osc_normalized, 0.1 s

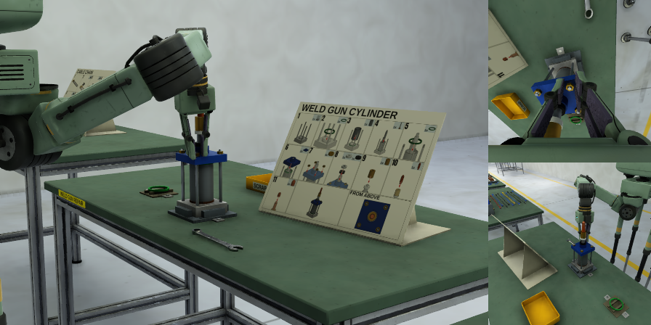R 630 23 171, 11 11 -99, -96 27 -8, 19. Base. Camera -196 -1355 408, 56 81 -17, 82 -57 0

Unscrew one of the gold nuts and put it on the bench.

[0.000, 0.000, 0.000, 0.000, 0.000, 0.000, 0.85, 0.000, 0.000, 0.000]
